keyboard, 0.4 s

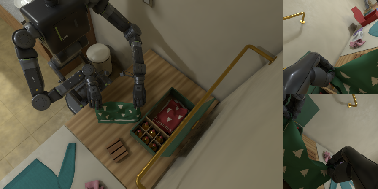R -187 1085 407, 3 87 -50, 37 -47 -80, 0, tips 15 43 122, 23 53 126, 4 51 125, -12 43 119, -27 49 109. L 39 1085 420, 3 86 -50, 3 50 86, 0, tips 17 -47 121, 21 -58 127, 4 -50 125, -12 -48 119, -27 -49 110. Base. Camera 2052, 6 91 41, 100 -7 0

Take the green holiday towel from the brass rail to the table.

R> a3 f26 w32 i1 L> a2 f27 w33 i1 q1
